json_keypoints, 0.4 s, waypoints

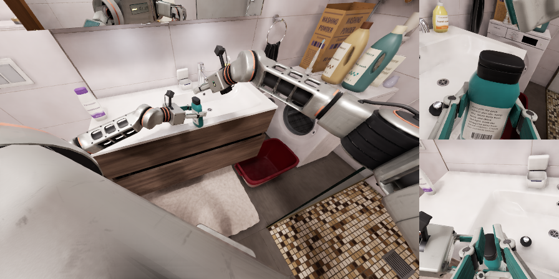R 625 310 1049, 21 80 -56, 97 -26 -1, 16. L 634 319 924, 85 -41 -35, -43 -90 0, 57. Head 24 49. Camera 122 32 1364, 60 27 -75, 41 -91 0
{"right": {"points": [599.2, 213.9, 1116.2, 607.4, 314.5, 1048.9, 642.1, 305.1, 1048.7]}, "left": {"points": [532.5, 367.9, 965.8, 617.2, 284.3, 924.4, 650.7, 353.7, 924.4]}, "head": [0.420, 0.848]}

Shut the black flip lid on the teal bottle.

{"right": {"points": [620.2, 184.1, 1113.0, 603.1, 300.6, 1075.0, 662.7, 293.6, 1074.1]}, "left": {"points": [517.2, 410.1, 985.0, 609.5, 337.5, 943.1, 634.0, 400.3, 942.7]}}
